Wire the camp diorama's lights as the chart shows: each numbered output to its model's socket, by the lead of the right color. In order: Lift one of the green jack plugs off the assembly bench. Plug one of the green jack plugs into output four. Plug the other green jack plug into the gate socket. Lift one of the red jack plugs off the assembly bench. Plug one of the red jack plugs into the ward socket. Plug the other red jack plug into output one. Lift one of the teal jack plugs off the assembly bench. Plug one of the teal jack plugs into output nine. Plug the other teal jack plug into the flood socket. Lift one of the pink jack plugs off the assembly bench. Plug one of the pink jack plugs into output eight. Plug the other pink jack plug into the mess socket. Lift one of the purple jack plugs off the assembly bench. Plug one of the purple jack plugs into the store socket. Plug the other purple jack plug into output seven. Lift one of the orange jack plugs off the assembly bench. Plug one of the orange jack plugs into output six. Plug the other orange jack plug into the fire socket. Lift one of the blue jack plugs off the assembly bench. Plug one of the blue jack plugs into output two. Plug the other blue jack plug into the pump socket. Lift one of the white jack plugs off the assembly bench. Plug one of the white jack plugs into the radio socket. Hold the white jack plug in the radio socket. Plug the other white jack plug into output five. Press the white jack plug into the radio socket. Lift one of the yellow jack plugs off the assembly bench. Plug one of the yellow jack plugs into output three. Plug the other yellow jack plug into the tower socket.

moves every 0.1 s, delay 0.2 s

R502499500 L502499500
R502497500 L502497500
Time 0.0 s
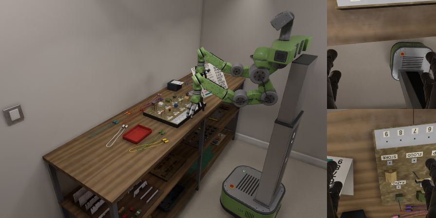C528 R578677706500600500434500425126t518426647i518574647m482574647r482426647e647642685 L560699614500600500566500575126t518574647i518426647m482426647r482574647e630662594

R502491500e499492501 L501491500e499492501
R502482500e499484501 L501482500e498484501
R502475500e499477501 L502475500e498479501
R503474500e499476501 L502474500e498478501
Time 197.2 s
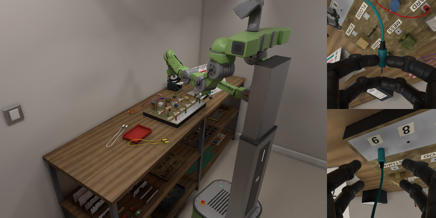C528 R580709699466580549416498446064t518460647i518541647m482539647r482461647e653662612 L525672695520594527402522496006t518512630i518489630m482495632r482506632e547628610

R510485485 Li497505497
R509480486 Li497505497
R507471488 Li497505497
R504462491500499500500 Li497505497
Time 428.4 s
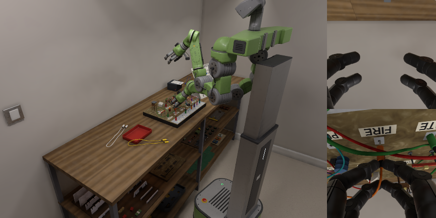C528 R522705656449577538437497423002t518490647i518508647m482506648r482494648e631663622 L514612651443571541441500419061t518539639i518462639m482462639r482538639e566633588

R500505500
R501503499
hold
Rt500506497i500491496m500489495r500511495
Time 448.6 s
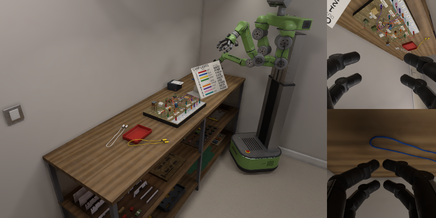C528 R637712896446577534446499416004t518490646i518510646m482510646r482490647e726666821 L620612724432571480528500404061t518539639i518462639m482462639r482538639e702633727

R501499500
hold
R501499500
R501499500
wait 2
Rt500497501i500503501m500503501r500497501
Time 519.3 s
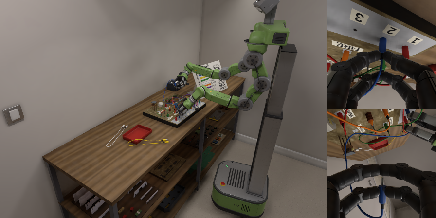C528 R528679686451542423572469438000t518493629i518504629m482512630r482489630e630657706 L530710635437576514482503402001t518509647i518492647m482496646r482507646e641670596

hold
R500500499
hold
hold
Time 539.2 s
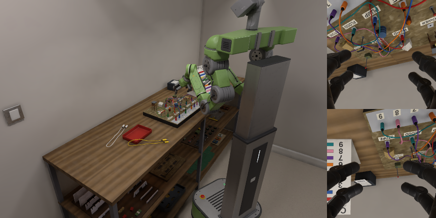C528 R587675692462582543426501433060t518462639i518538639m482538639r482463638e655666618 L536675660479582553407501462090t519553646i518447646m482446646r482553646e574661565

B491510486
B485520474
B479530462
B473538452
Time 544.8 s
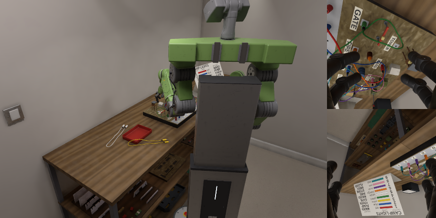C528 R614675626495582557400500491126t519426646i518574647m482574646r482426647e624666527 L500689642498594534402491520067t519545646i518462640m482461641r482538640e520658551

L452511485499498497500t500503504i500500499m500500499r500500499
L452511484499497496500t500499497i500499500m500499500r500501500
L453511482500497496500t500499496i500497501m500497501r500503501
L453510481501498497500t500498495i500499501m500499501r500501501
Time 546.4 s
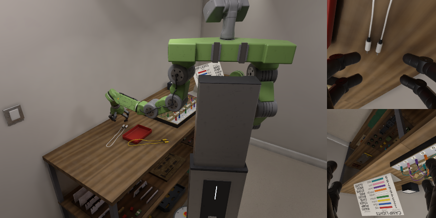C528 R614675626495582557400500491126t519426646i518574647m482574646r482426647e624666527 L422710609505592539401501510058t518537638i518463638m482463638r482537638e487657549

hold
hold
hold
L501498500
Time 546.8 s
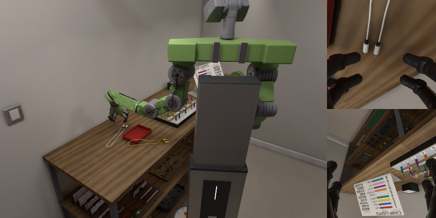C528 R614675626495582557400500491126t519426646i518574647m482574646r482426647e624666527 L422710609504592539400500510058t518537638i518463638m482463638r482537638e488657549

hold
hold
L500511513500504501500
L498523527500507501500
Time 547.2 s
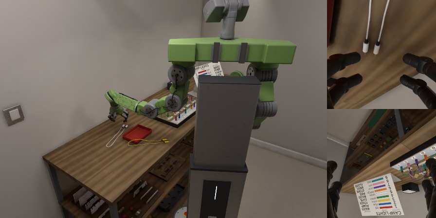C528 R614675626495582557400501491126t519426646i518574647m482574646r482426647e624666527 L422710609504592539400500510058t518537638i518463638m482463638r482537638e488657549

L497527528500506500500
L498523522501504501500
L500518511501502501500
L503512502500501501500
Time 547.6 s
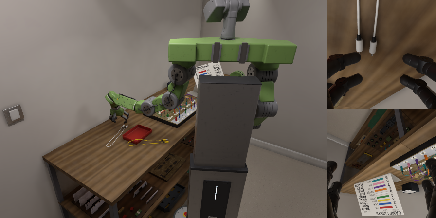C528 R614675626495582557400500491126t519426646i518574647m482574646r482426647e624666527 L421718618507592538401500517058t518537638i518463638m482463638r482537638e483655554

L508508496
L514504494
L518502493
L517501494
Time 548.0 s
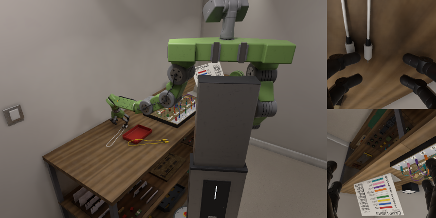C528 R614675626495582557400501491126t519426646i518574647m482574646r482426647e624666527 L422725620507592538402500520058t518537638i518463638m482463638r482537638e482656556

L511500496
hold
hold
hold
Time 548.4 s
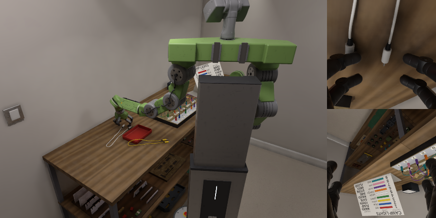C528 R614675626495582557400500491126t519426646i518574647m482574646r482426647e624666527 L428725618507592538402499519057t518537638i518464637m482463638r482537638e488659553

hold
hold
hold
L500500502t500499499i500501498m500501498r500499498
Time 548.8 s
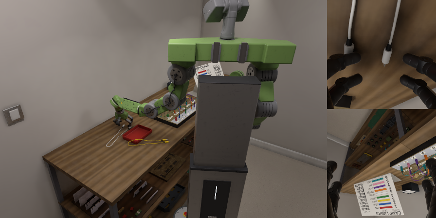C528 R614675626495582557400501491126t519426646i518574647m482574646r482426647e624666527 L428725618507592538402499519057t518537638i518464638m482463638r482537638e488659553

L499502504t500494493i500507493m500507493r500493493
L499502504t500489493i500511493m500512493r500488493
L499502504t500490495i500511495m500511495r500489495
L499503504i500509498m500509498r500491498
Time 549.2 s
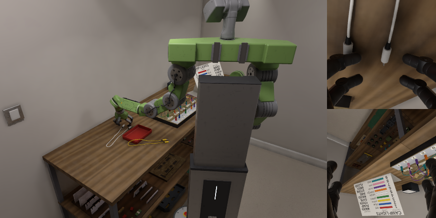C528 R614675626495582557400500491126t519426646i518574647m482574646r482426647e624666527 L428726619507592538402499519053t518535636i518466635m482465635r482535635e487659554

L500505502t500497500i500505500
L500505501t500498500i500505500m500505500r500495500
L501505500t500495500i500504500m500504500r500496500
L502504499t500497499i500501499m500501499r500499499
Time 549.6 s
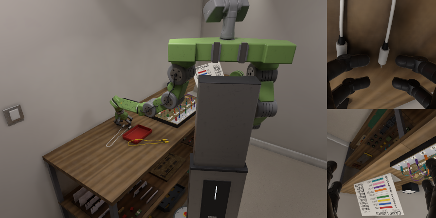C528 R614675626495582557400500491126t519426646i518574647m482574646r482426647e624666527 L427728621507592538402500519032t518525631i518477630m482477630r482523630e486658555

Lt500496498i500503498m500503498r500497498
Lt500495498i500506497m500506497r500494497
Lt500495499i500507498m500507497r500493497
Lt500495499i500507498m500507497r500493497
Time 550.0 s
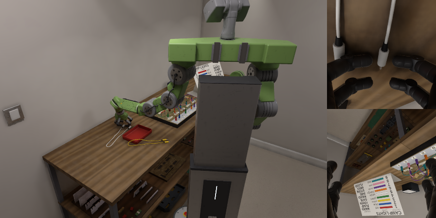C528 R614675626495582557400500491126t519426646i518574647m482574646r482426647e624666527 L427729622507592538402499519024t518521629i518481629m482480630r482520630e486658555

L501500498t500494499i500508498m500508497r500492497
Lt500494499i500507498m500507498r500493498
Lt500494499i500506498m500506499r500494499
Lt500494499i500507498m500505500r500495500
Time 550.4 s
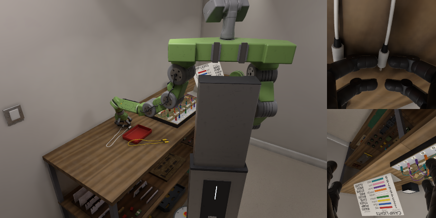C528 R614675626495582557400501491126t519426646i518574647m482574646r482426647e624666527 L427730622507592538402499519012t518516628i518487627m482487627r482513626e486658555

Lt500494499i500508497m500504500r500496500
Lt500494498i500510496m500505499r500495499
Lt500493498i500511495m500505498r500495498
Lm500506498
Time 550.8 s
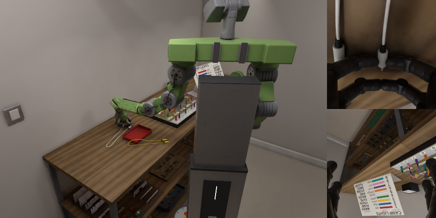C528 R614675626495582557400500491126t519426646i518574647m482574646r482426647e624666527 L427729621507592538402499519007t518512628i518489628m482494626r482507626e486658555

hold
hold
R484496507500499500500t500506500i500494500m500494500r500506500 L501497499
R468492515t500512500i500489500m500489500r500511500 L501491499
R461489517500498500500t500512500i500488500m500488500r500512500 L501482500t500494498i500510495m500503498r500496498
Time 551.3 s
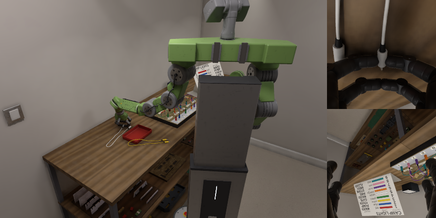C528 R614675626495582557400500491126t519426646i518574647m482574646r482426647e624666527 L427729621507592538402499519007t518511629i518489629m482494627r482507627e486658555

R460487514t500510500i500489500m500489500r500511500 L501475501t500497499i500507497m500499500r500499500
R460486511500498501500t500506500i500489500m500489500r500511500 L503463507502502500500r500500501
R464487508t500505500i500489500m500489500r500511500 L505454513503503501500i500508496m500501500r500499500
R478491504t500505500i500489500m500489500r500511500 L507452522504505502500t500495498i500509495m500503499r500497499
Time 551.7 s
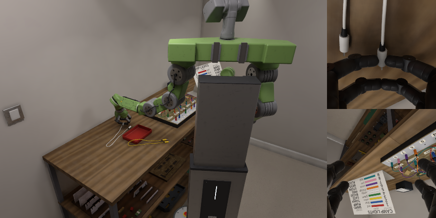C528 R598671633494582557401501489106t519439647i518561647m482561647r482439647e620663537 L427723622507592538402499519006t518511630i518489630m482494627r482507627e487658555

R493496500501499501500t500506500i500489500m500489500r500511500 L509455529504508503500t500494497i500510494m500504498r500496498e496490514
Rt500507500i500489500m500488500r500511500 L509456532505508504500t500494496i500511493m500505497r500495497
Rt500508500i500490500m500490500r500510500 L510456533506507504500t500496498i500507496m500501499r500499499
Rt500509500i500495500m500495500r500505500 L510455532506506504500t500498499i500505497m500499501r500501501
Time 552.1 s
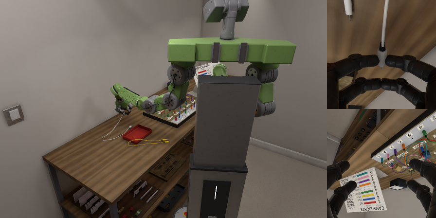C528 R587667636493582557401500487086t518446647i518548647m482548647r482452647e616661542 L429704631507590542404495526006t519511630i518489630m482494628r482506628e487654558

Rt500509500i500496500m500497500r500504500 L511456530506505504500
Rt500504500i500499500m500499500r500501500 L512456529507505504500
Ri500492499m500492499r500508499 L512455528507504504500m500500499r500500499
Rt500502500i500499500m500499500r500501500 L512455527507504503500
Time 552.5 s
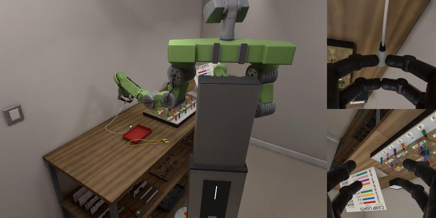C528 R588667636492582557401500487067t518456647i518539647m482539647r482460647e616661542 L433686645505587549407486534007t519512630i518489630m482493628r482507628e486649564

Rt500503500i500496500m500496500r500504500 L513454527508504503500
Rt500504500i500503500m500503500r500497500 L514455526508503503500
L516455525508503504500
L517454524508503503500
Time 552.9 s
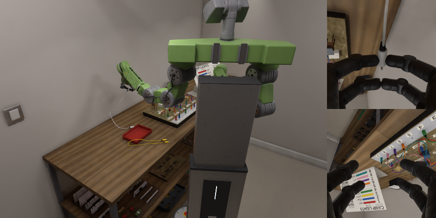C528 R588667636492582557401500487060t518459647i518536647m482536647r482464647e616661542 L438666658504582558410477538007t519512630i518489630m482492628r482507628e486642570

L518454523509502503500
L519455522509502502500
L520454521509502502500
L522453519509502502500
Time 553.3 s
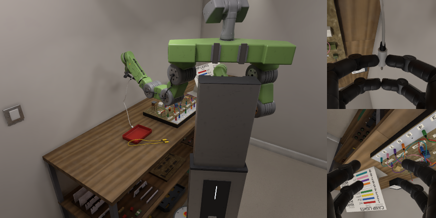C528 R588667636492582557401500487060t518462647i518538646m482538646r482462647e616661542 L445647670502574567413468538007t519512630i518489630m482492628r482507628e487637575

L523454517509502502500
L525454516509502502500
L527455514509502501500t500496498i500507496m500502500r500498500
L528456513509502500500
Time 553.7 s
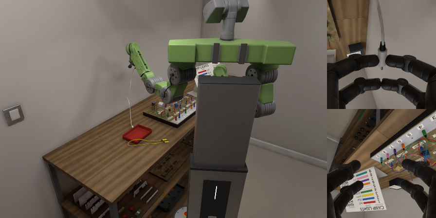C528 R588667636492582557401500487060t518462647i518538646m482538646r482462646e616661542 L454627679502565576415461536007t519512630i518489630m482492628r482507628e489631580

L528456513509502500500
L529455511509502500500
L531455510510502500500
L532457508510503500500
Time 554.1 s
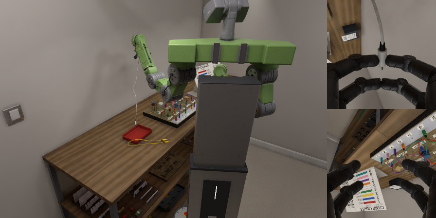C528 R588667636492582557401500487060t518462647i518538646m482538646r482462646e616661542 L465608686503555583416456533006t519512630i518489630m482493628r482507628e492625584

L533457506510503499500
L535458504509503499500
L536459503509503498500
L538460501510503498500
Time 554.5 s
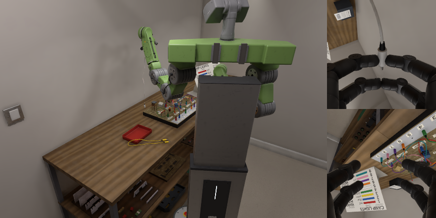C528 R588667636492582557401500487060t518462647i518538646m482538646r482462646e616661542 L478589691507543590417452529006t519512630i518489630m482493628r482507628e497620588

L539462499510503498500
L540463497509504497500
L542464496509504497500
L543466494509504497500
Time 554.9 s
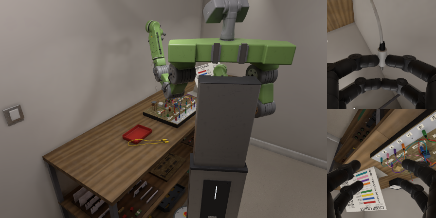C528 R588667636492582557401500487060t518462647i518538646m482538646r482462646e616661542 L494572692512530595417450526006t519512630i518489630m482493628r482507628e502616591

L544468493509505496500
L545470491508505496500
L546473490508506496500
L547476487508506496500
